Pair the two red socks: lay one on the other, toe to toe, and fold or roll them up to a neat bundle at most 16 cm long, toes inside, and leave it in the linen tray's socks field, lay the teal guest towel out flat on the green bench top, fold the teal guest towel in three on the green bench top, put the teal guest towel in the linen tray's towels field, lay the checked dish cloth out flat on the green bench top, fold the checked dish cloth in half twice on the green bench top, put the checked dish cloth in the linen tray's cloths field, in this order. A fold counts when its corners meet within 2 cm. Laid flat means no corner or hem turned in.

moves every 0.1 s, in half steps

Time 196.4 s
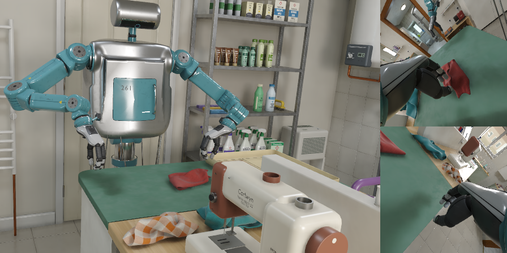C512 R425614591500600500567500426035t515522624i521572626m504572626e341566636 L529616645490599490577514562019t516469623i521436624m504433625e553571733

L474536498513510486500i500497501
L475538501510508489500
L479540503508506488500
L482538500508506488500
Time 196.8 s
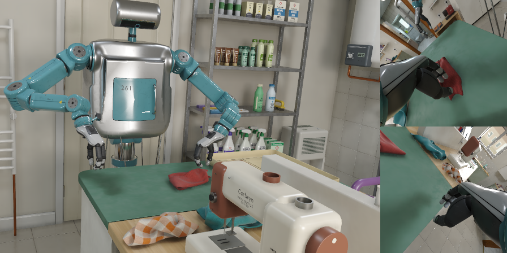C512 R425614591500600500567500426035t515522624i521572626m504572626e341566636 L524625646499600499581502558026t515474624i521432625m504432625e551573728

L489524499
L496508498501502498500
hold
hold
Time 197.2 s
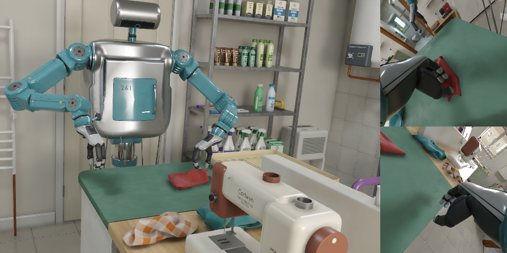C512 R425614591500600500567500426035t515522624i521572626m504572626e341566636 L524627645500600500582500557027t515474624i521432625m504432625e550574727

L501512498
L501526498
L501532498
L503530499
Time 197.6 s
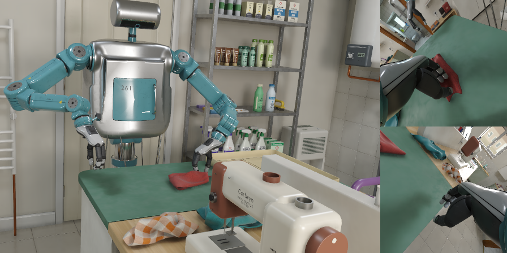C512 R425614591500600500567500426035t515521624i521572626m504572626e341566636 L524632645500600500582500557027t515474624i521432625m504432625e549576726

L502520501502500501500
hold
L500502500
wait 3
L500504500
L500506500
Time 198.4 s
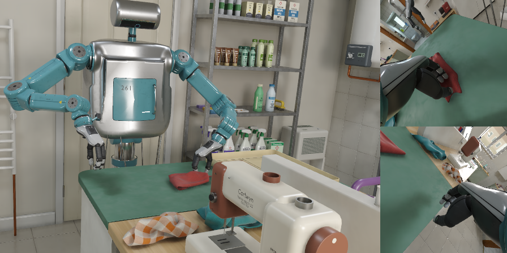C512 R425614591500600500567500426035t515522624i521572626m504572626e341566636 L524634645500600500582500557026t515474624i521432625m504432625e548576726

hold
Lm500499501
L502506501
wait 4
Lt500494500i500505500m500504501
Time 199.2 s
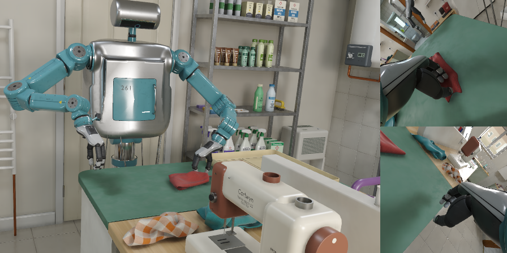C512 R425614591500600500567500426035t515522624i521572626m504572626e341566636 L524634645500600500582500557027t515474625i521432625m504433625e548576726

hold
Li500505500m500504500
Lt500495500i500505500m500505500
Lt500495500i500505500m500505500
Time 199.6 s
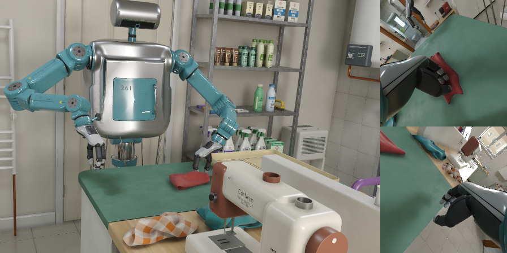C512 R425614591500600500567500426035t515522624i521572626m504572626e341566636 L524634645500600500582500557013t515467625i521439626m504439625e548577726

L500506500i500506500
Lt500495500i500506500m500505500
Lt500495500i500506500m500504500
Lt500495500i500506500m500504501
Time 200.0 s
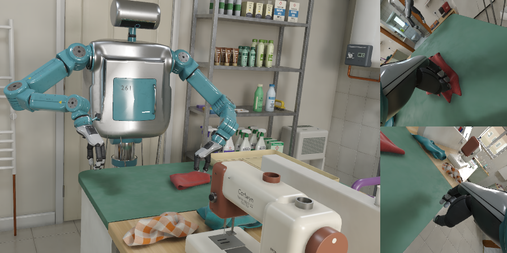C512 R425614591500600500567500426035t515522624i521572626m504572626e341566636 L524635645500600500582500557002t515462625i521445626m504445625e548577726

L500506500t500495499i500507499m500504500
Lt500494500i500507499m500505500
Lt500494500m500505500
L501506503m500505500
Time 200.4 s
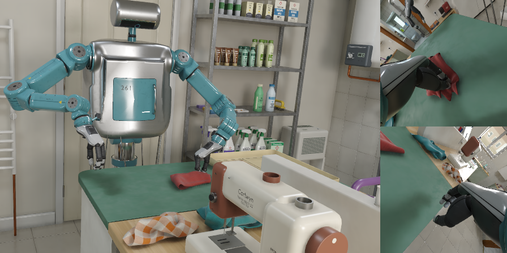C512 R425614591500600500567500426035t515521624i521572626m504572626e341566636 L524635645500600500582500557000t515458626i522450625m504450626e548577726

Lt500495499i500501500m500501500
Lt501486495i498510496m500505498
L500506500500500500500t503473489i497518492m501509496
Lt505464483i497524488m501512494
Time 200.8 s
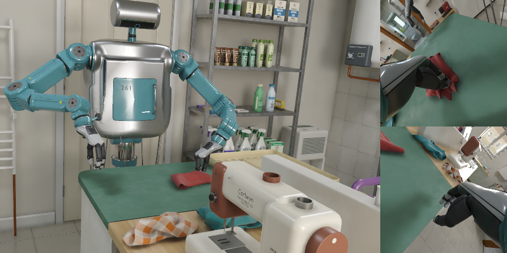C512 R425614591500600500567500426035t515522624i521572626m504572626e341566636 L524635645500600500582500557000t513456625i521453625m504452625e548577726

hold
L500506500m500510494
Lt507469484
hold
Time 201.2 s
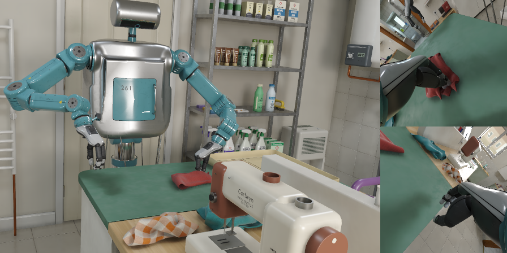C512 R425614591500600500567500426035t515521624i521572626m504572626e341566636 L524635645500600500582500557000t513451624i521455624m506453625e548577726

L499506502i497519489m500510494
hold
hold
L500506500i497518490
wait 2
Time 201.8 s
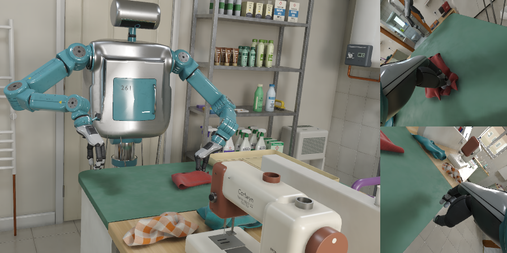C512 R425614591500600500567500426035t515521624i521572626m504572626e341566636 L524635645500600500582500557000t512451624i521455624m504454624e548577726

hold
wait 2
L497492501
L495480502
L495468502
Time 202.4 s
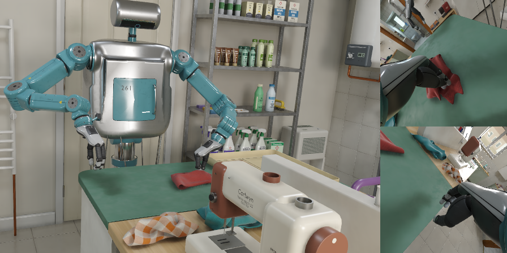C512 R425615591500600500567500426035t515521624i521572626m504572626e341566636 L523633645500600500582500557000t512450623i521455624m504454624e548576726

L495464502
L495466497
L490466493
L486468491
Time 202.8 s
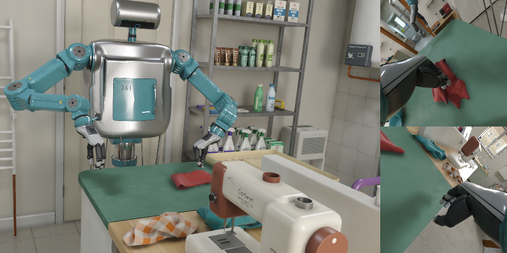C512 R425614591500600500567500426035t515522624i521572626m504572626e341566636 L521625645500600500582500557000t512450623i521455624m504454624e550574726

L483470494t503506501i500494502m500496501
L481468493
L480466490t503506501
L479466492t503501500i499500500m500499500
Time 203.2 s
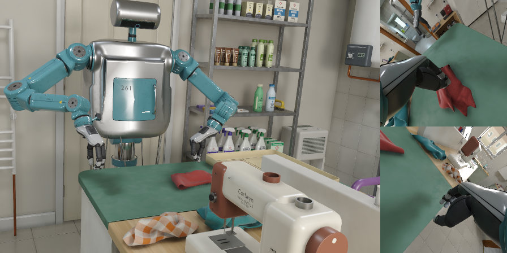C512 R425614591500600500567500426035t515522624i521572626m504572626e341566636 L517618643500600500582500557000t512452623i521452625m504452624e551573724

L478466491t504493497i499505498m501502499
L476468490t504490496i499507497
L476470490500500500500t504491496
L478470491497500501500t504489495i499507496m500503498
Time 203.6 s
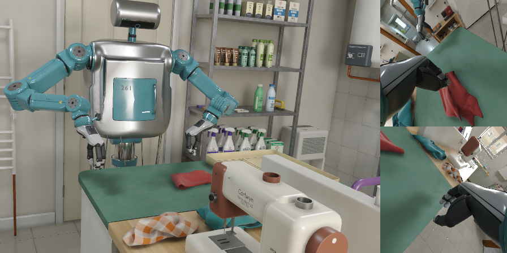C512 R425614591500600500567500426035t515522624i521572626m504572626e341566636 L512611641500600500582500557000t513451622i521454624m505452624e551572721

L478472491t504488495i499507496
L475472488498500504500t505485494i499509496m500504498
L471472486497500505500t506480490i499512494m501506497
L472472489497500505500t505483492i499511495m501505497
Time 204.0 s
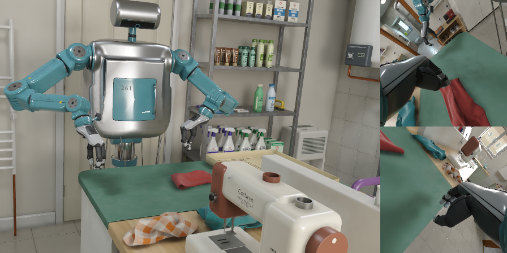C512 R425615591500600500567500426035t515521624i521572626m504572626e341566636 L507605639497600498582503557000t513450622i521454624m505452624e550571718

L472472489498500504500t504489495i499507496m500503498
L473472487496500503500t504487494i498507496m500504498
L471472486496500505500t504486493i497507496
L467474486497500505500t505482491i499512495m501506497
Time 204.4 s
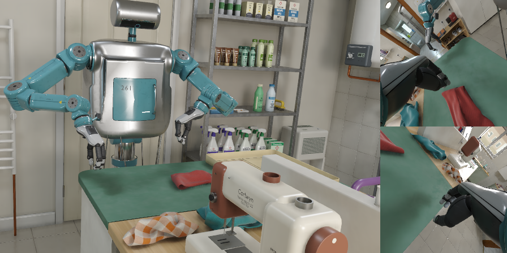C512 R425614591500600500567500426035t515522624i521572626m504572626e341566636 L500599636494600496582507557000t512450622i520454623m504451624e549571714

L467476486498500504500t506481490i499512494m501507496
L480486490t506482491i500512494m500506497
Lt505486494i500509496m500505498
L500500500t505483492i498510495m500506497
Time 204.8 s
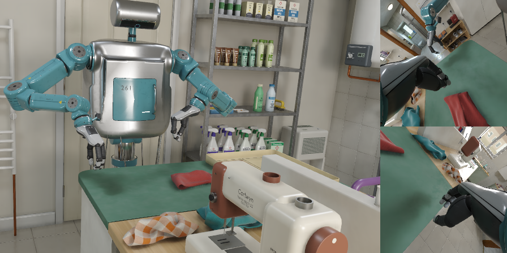C512 R425614591500600500567500426035t515522624i521572626m504572626e341566636 L497596634494600495582508557000t513449622i522455624m504452624e547571710

Lt505486494i499508496m501505498
Lt503490495i498505497m500504498
Lt503490495i497504498
Lt503488494i497505497
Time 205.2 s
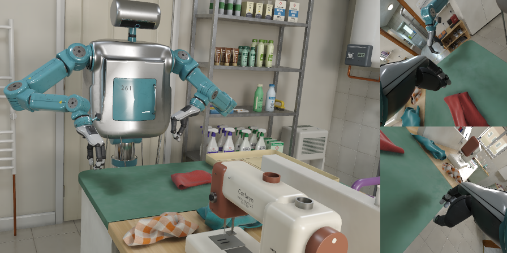C512 R425614591500600500567500426035t515522624i521572626m504572626e341566636 L497596634494600495582508557000t513449622i522455623m504452624e547571711

Lt504485493i497509496m501506497
hold
Lt504484492i498510495
Lt504488494i498507496m500505497
hold
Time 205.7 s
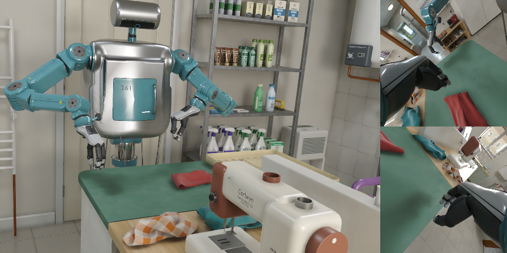C512 R425614591500600500567500426035t515522624i521572626m504572626e341566636 L497596634493600495582508557000t513449622i520455623m505451624e547571711

Lt505484492i499510495m500506497
Lt506480489i499513493m501508496
Lt506479489
Lt506480490i499512494
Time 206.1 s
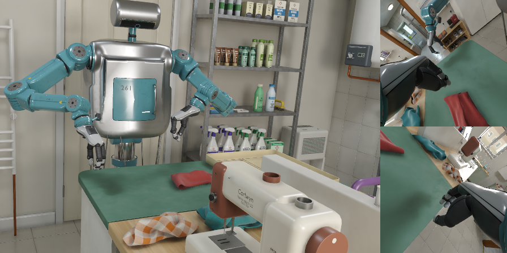C512 R425614591500600500567500426035t515522624i521572626m504572626e341566636 L497596634494600495582508557000t513449622i521456623m505451624e547571711

Lt505479488i498513493
Lt505479489
Lt505481490i499512494
hold
Lm499508496
Lt505482491i499511494m499507497
Lt505483492
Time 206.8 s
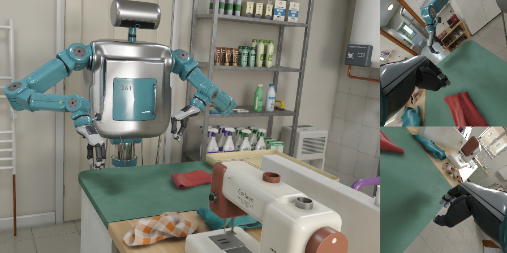C512 R425614591500600500567500426035t515521624i521572626m504572626e341566636 L497596634494600495582508557000t512449621i520456623m503451624e547571711

Lt505487494i499508496m501505498
Lt505488495i499507497
hold
Lt507486494i501509496
Lt506490496i500506497m502505498
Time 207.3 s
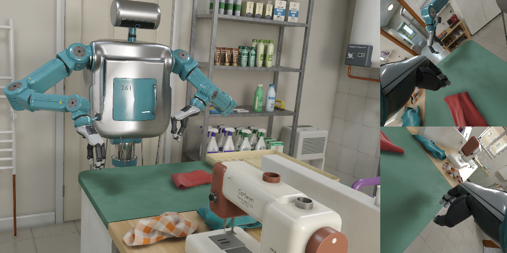C512 R425614591500600500567500426035t515521624i521572626m504572626e341566636 L497596634494600495582508557000t511449622i520455624m503451624e547571711

Lt505491496
Lt506490496i501507497
Lt506486494i500509496m500507497
Lt505485493i499509496m500507497
